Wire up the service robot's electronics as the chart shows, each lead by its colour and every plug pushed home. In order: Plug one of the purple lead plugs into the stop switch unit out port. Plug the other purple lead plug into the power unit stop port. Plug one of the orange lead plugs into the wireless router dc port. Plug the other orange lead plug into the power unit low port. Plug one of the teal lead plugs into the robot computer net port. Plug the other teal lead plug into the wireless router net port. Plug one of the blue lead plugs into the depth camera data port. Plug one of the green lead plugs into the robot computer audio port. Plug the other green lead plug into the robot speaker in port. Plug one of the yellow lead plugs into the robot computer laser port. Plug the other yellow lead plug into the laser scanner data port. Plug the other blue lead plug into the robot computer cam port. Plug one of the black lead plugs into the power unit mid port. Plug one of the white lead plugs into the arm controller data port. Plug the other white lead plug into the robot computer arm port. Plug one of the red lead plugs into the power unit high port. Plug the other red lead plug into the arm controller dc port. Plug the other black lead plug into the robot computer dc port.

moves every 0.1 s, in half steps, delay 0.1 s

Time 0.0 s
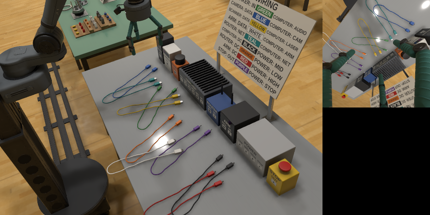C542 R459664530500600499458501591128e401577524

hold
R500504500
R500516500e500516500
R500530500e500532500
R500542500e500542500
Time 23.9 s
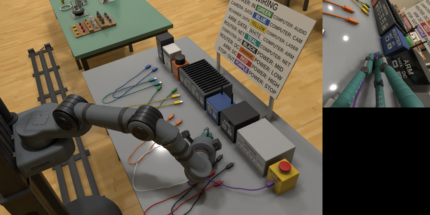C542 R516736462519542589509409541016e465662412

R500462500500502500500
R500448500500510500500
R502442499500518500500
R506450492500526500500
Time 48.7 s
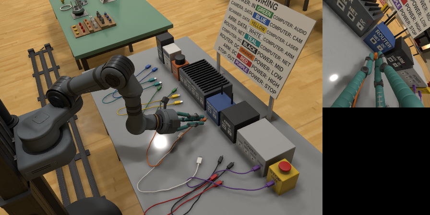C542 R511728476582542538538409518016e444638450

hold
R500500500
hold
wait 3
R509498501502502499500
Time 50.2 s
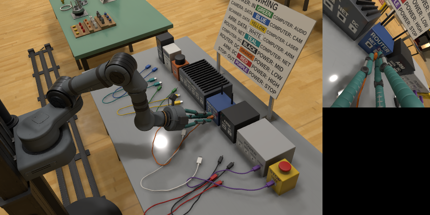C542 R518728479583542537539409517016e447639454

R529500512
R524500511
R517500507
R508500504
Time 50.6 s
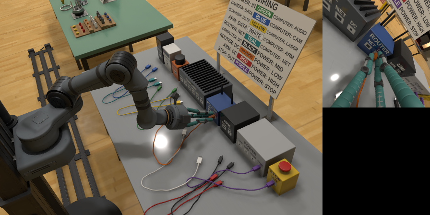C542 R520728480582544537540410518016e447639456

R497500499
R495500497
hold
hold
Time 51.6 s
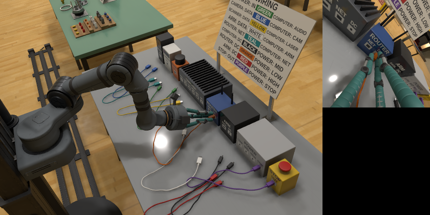C542 R520728480583542537538409517016e447639455

hold
R500500500500500500510
R500500500500500500509
hold
hold
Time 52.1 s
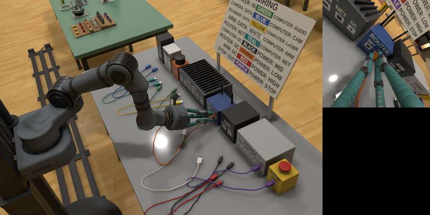C542 R520728480583542537538409517019e447639455

hold
R491490497
R478478490
R463472489
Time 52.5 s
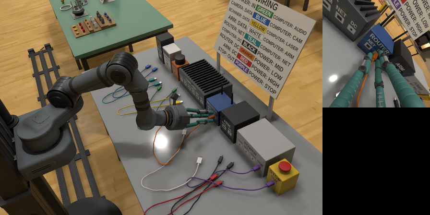C542 R519728479583542537538409517025e446639455

R450478493
R431488501500494500500
R414496508500484500500
R402500510500476500500
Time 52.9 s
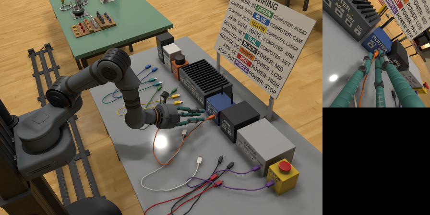C542 R508723478582542538538409518025e441633452

R396502509503470501500
R397506511503466501500
R399510511502466499500
R405518511502470499500
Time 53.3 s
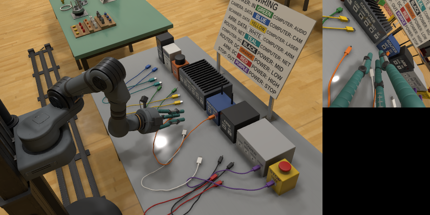C542 R487723480573542553534409525025e438633437

R419526509501476502500
R439528506501482502500
R458524505
R474516504
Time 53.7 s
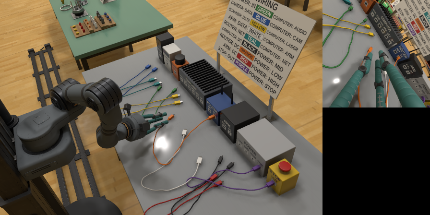C542 R469728481564542565529409530025e436641421

R489508504
hold
hold
hold
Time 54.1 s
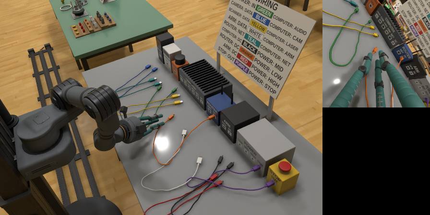C542 R466730482563542566529409530025e434644419

hold
R511500513e497490539
R525502528e503484570
R534500542498500501500e509486587
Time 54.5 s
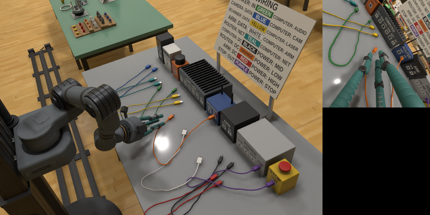C542 R467730483562542566529409530025e434643421

R538502542
R534512534
R522522524
R510528512
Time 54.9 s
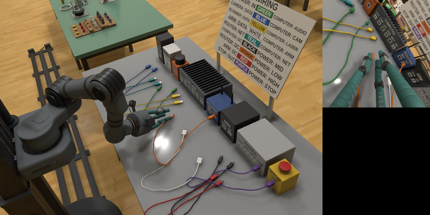C542 R474731491562543566530410531025e438641437

R501528504
R500518500
R500508500500502500482
R501504502
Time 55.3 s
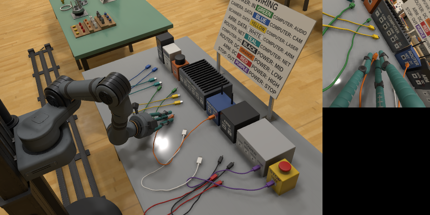C542 R476736493562542566529409530025e440647438

R503504501498500501500
hold
hold
hold
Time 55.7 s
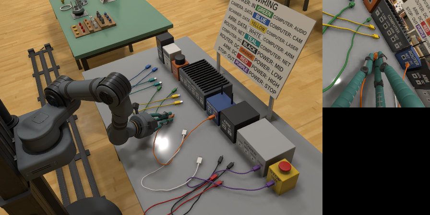C542 R476736493562542566529409531016e440647439

hold
hold
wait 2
R503482497
R508462491
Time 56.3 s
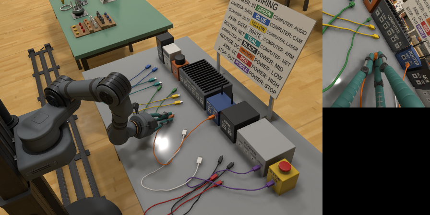C542 R476736493562543565529410531016e440647439

R514446483
R521438474502502499500
R536448460502506499500
R548464445502510499500
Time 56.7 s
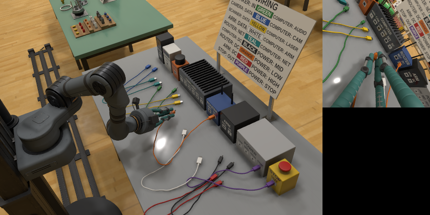C542 R479726489563543565530410531016e437635439

R558482431502512499500
R563494421499516498500
R565500419499518498500
R565500419500520500500
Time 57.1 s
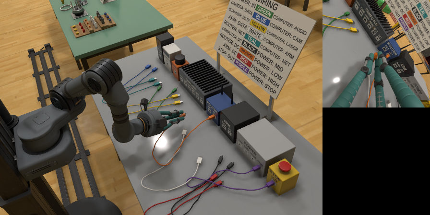C542 R491721475568543559532410528016e437631434

R567500418500522500500
R566500416499522498500e487514500
R564500417499520498500e485514500
R563498420498518501500
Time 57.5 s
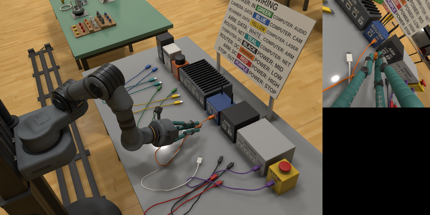C542 R506721457576542549536409522016e438633429

R567500418498518501500
R564506423500516500500
R554514437
R546526454499506498500
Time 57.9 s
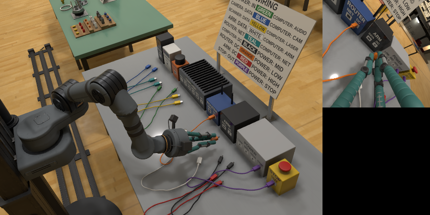C542 R520722440581543539539410518016e441636425

R540534473
R533532492
R528520504
R524506509
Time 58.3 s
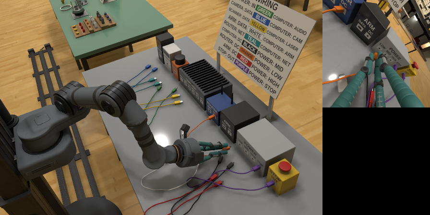C542 R529728433582542538539409517016e447643421

R513500507
hold
hold
hold
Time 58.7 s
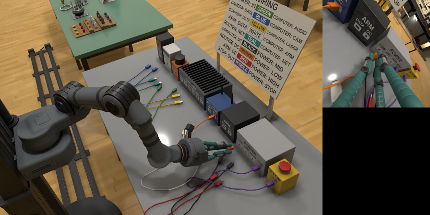C542 R532728435583542537539409517016e448645422

hold
R509500503
R516498505
R521498506498500501500
R519498507
